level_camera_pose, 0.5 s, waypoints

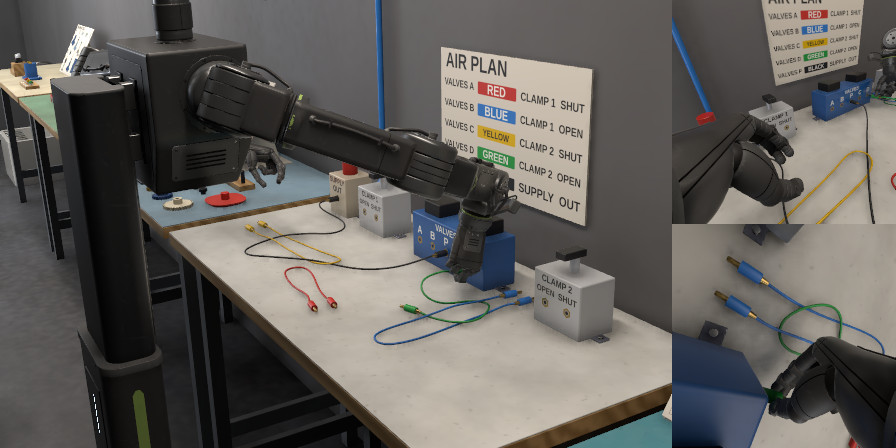R 218 641 1580, -26 73 64, -8 64 -76, 7, tips 9 25 105, 17 44 106, 6 45 106, -9 36 47, -18 35 43. L -179 537 1944, 31 81 -50, -94 17 -30, 24, tips 13 -21 104, 20 -58 105, 6 -58 105, -8 -34 55, -18 -33 50. Base. Camera 688, -1 32 95, 100 5 0
R555660645474573564492564424007t500500500i500500500m500500500r500500500l500500500 L455634736531581450406517470024t500500500i500500500m500500500r500500500l500500500 B500500500

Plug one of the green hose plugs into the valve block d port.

R559660647474573563492564423000t506524492i501488495m498490495l501499501 Lt499500500m500499500r500500499
